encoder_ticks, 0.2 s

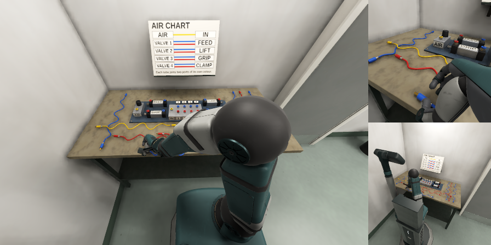R joints -49 12 139 -20 52, 350 392 884, -11 59 -80, 98 18 -1, 13, tips 17 27 106, 17 67 108, 6 44 74. Torso joints 524. Base. Head 0 49. Camera 18 172 1473, 66 0 -75, -1 -100 0
1487,2181,3626,1815,2639,13,17,27,106,17,67,108,6,44,74,524,0,0,2048,2043,2601

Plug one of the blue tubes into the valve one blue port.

1485,2218,3616,1788,2639,13,17,27,106,17,67,108,6,43,74,524,0,0,2048,2043,2601
